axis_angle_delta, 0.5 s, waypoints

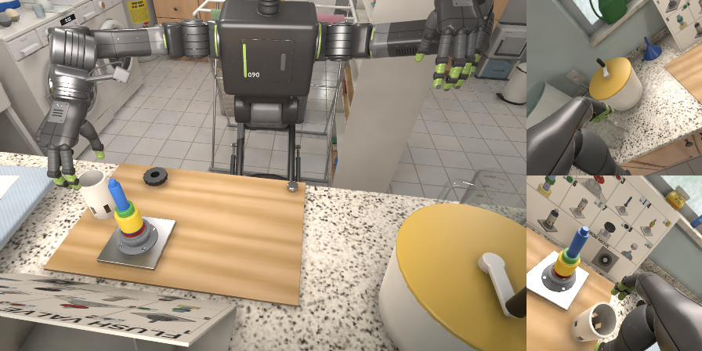R 560 -357 137, 0 0 -100, 99 -17 0, 76, tips 15 1 124, 23 92 126, 6 92 126, -10 41 66, -21 39 60. L 430 319 306, 0 0 -100, -100 0 0, 96, tips 15 12 123, 21 -106 124, 4 -106 125, -13 -107 122, -28 -104 102. Camera 1012 11 555, -73 -1 -68, -3 100 1

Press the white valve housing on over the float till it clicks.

right position: 0.0 0.0 -3.0; rotation: -0.39 0.68 -0.62 0.1; gripper: 6.5; thumb: 0.0 0.7 0.0; index: 0.0 -0.5 0.0; middle: 0.0 -0.7 0.0; ring: 0.0 0.0 -0.1; little: -0.1 0.0 0.0
left position: 0.0 0.0 0.0; rotation: 0.21 -0.96 0.17 0.1
